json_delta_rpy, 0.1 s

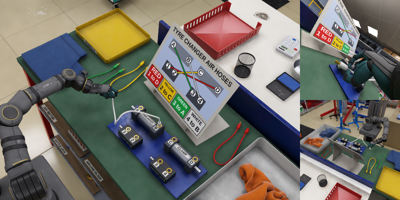R 548 204 87, 38 -36 -85, 48 -71 52, 0, tips 15 30 91, 18 45 93, 5 37 53. Base. Camera 36 -594 1315, 41 45 -80, 77 -64 4

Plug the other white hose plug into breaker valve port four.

{"arm": {"position": {"x": -4.2, "y": -3.1, "z": 7.5}, "rotation": {"roll": -2.9, "pitch": -0.9, "yaw": -1.4}}}
